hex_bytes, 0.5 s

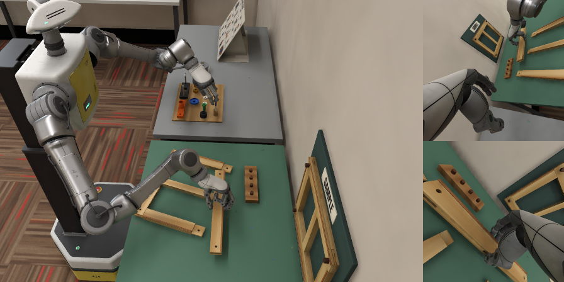R 32 1074 777, 3 96 -29, 100 -5 -6, 36, tips 14 24 134, 26 75 136, 6 76 135, -11 46 60. L -9 919 1237, 30 95 6, -59 14 80, 64, tips 12 -11 134, 26 -91 136, 7 -90 135, -11 -43 71. Base. Camera 1137, 0 69 72, 100 -1 0

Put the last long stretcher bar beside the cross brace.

ADA8CF8B78F37CFB12CD68008008008008008008008008008008008007F780A804800800800645800800800800800800800800800800800800800800800
